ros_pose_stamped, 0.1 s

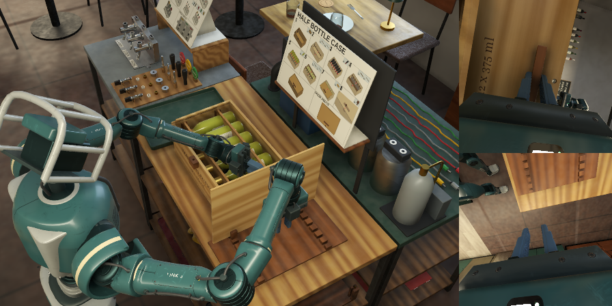R 481 -351 384, -1 0 -100, 99 -12 -1, 24. L 636 -94 260, 30 -96 -1, 1 0 100, 18. Base. Camera -102 -911 1483, 41 56 -72, 81 -59 0
right_pose: {position: {x: 0.4813, y: -0.3508, z: 0.3844}, orientation: {x: -0.747, y: -0.665, z: 0.002, w: 0.002}}
right_gripper: {position: 0.0245}
left_pose: {position: {x: 0.6358, y: -0.0936, z: 0.2597}, orientation: {x: 0.701, y: 0.108, z: 0.103, w: 0.698}}
left_gripper: {position: 0.0176}
base: {forward: 0.0000, left: 0.0000, turn_left: 0.000}

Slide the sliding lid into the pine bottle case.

right_pose: {position: {x: 0.4809, y: -0.3506, z: 0.3846}, orientation: {x: -0.747, y: -0.665, z: 0.002, w: 0.002}}
left_pose: {position: {x: 0.6316, y: -0.0931, z: 0.2999}, orientation: {x: 0.697, y: 0.103, z: 0.102, w: 0.703}}
left_gripper: {position: 0.0094}
